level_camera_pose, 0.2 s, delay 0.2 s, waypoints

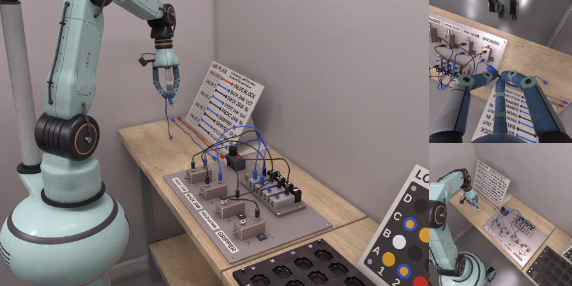R -162 471 1346, 6 98 -21, -24 21 95, 7, tips 0 -15 146, 8 4 147, -9 5 147. Camera 755, -1 44 90, 100 2 0
R460618586506598479476521595007t500500500i500500500m500500500

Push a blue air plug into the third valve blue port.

R455610582505597475479525595005i498500499m502499499
